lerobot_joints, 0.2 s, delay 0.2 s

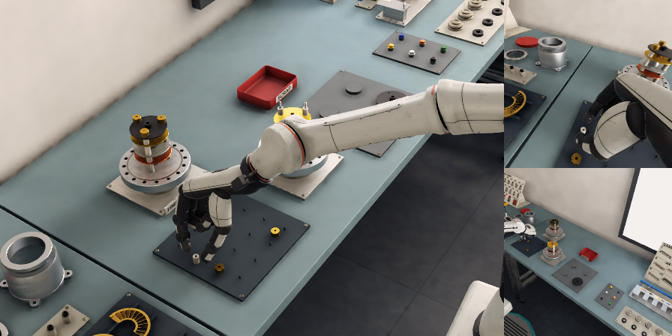R joints -12 3 113 15 26 2, 639 207 34, 4 42 -91, 100 -9 0, 11, tips 21 43 176, 22 90 178, 9 62 105, -14 57 94, -30 56 85. Torso joints 335. Base. Camera 3 968 1079, 41 -63 -66, -86 -51 -5
{"j1.pos": -11.9, "j2.pos": 3.1, "j3.pos": 113.2, "j4.pos": 15.4, "j5.pos": 25.9, "j6.pos": 2.1, "grip.pos": 8, "thumb_x.pos": 21.1, "thumb_y.pos": 43.4, "thumb_z.pos": 176.4, "index_x.pos": 21.9, "index_y.pos": 89.5, "index_z.pos": 177.9, "middle_x.pos": 9.0, "middle_y.pos": 62.2, "middle_z.pos": 105.2, "ring_x.pos": -14.0, "ring_y.pos": 57.2, "ring_z.pos": 93.8, "little_x.pos": -30.0, "little_y.pos": 55.5, "little_z.pos": 84.7, "t1.pos": 334.6, "forward.pos": 0.0, "left.pos": 0.0, "turn_left.pos": 0.0}

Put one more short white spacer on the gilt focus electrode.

{"j1.pos": -12.0, "j2.pos": 4.2, "j3.pos": 113.9, "j4.pos": 17.8, "j5.pos": 23.8, "j6.pos": 0.7, "grip.pos": 4, "thumb_x.pos": 21.1, "thumb_y.pos": 47.4, "thumb_z.pos": 176.4, "index_x.pos": 21.9, "index_y.pos": 85.5, "index_z.pos": 177.9, "middle_x.pos": 8.9, "middle_y.pos": 62.2, "middle_z.pos": 106.0, "ring_x.pos": -14.0, "ring_y.pos": 57.0, "ring_z.pos": 94.7, "little_x.pos": -29.1, "little_y.pos": 55.5, "little_z.pos": 84.6, "t1.pos": 334.6, "forward.pos": 0.1, "left.pos": 0.0, "turn_left.pos": 0.0}
